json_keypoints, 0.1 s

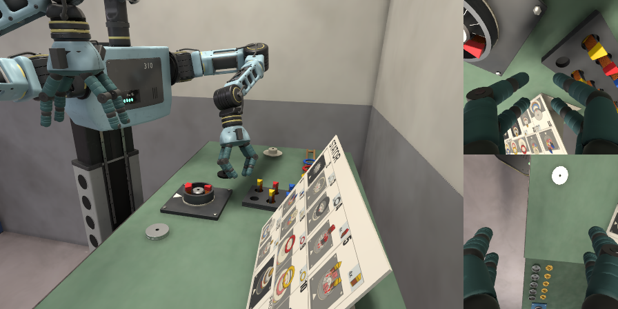R 341 -304 321, 0 0 -100, 88 47 0, 112, tips 19 -66 131, 19 66 131, -19 66 131, -19 -66 131. L 438 70 100, 34 -23 -91, 55 84 -1, 28, tips 18 22 131, 19 -22 131, -19 -22 131, -19 22 131. Base. Camera 867 -594 451, -53 77 -35, 82 57 0
{"right": {"points": [341.1, -304.0, 440.7, 283.1, -335.0, 320.7, 399.3, -273.1, 320.7], "thumb": [18.6, -65.9, 131.1], "index": [18.6, 65.8, 131.2], "middle": [-18.6, 65.8, 131.2], "ring": [-18.6, -65.8, 131.2]}, "left": {"points": [397.3, 97.5, 209.7, 450.6, 90.4, 99.8, 424.5, 50.4, 100.2], "thumb": [18.1, 22.2, 131.4], "index": [18.6, -21.7, 131.0], "middle": [-18.6, -21.8, 130.8], "ring": [-18.6, 21.6, 130.9]}, "base": [0.0, 0.0, 0.000]}

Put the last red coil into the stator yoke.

{"right": {"points": [341.2, -304.0, 440.7, 283.2, -335.1, 320.7, 399.4, -273.2, 320.7], "thumb": [18.6, -65.8, 131.2], "index": [18.6, 65.7, 131.2], "middle": [-18.6, 65.7, 131.2], "ring": [-18.6, -65.7, 131.2]}, "left": {"points": [443.9, 133.1, 207.1, 493.6, 155.3, 97.5, 491.9, 107.4, 97.5], "index": [18.6, -21.6, 131.2], "middle": [-18.6, -22.0, 130.7], "ring": [-18.6, 22.2, 130.7]}, "base": [0.1, 0.0, 0.000]}
